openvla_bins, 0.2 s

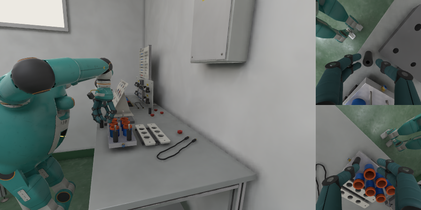R -243 63 760, -5 97 23, -89 -14 43, 40, tips 0 -29 146, 12 28 147, -12 28 147. L -363 95 1071, -5 98 20, 63 -12 77, 33, tips 0 26 145, 12 -24 147, -12 -24 147. Base. Camera 390, 2 -98 -22

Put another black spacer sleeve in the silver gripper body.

128 128 128 128 128 128 82 128 128 128 128 128 128 128 128 128 128 133 129 128 128 128 30 128 119 128 128 138 128 128 138 128 128 128 128
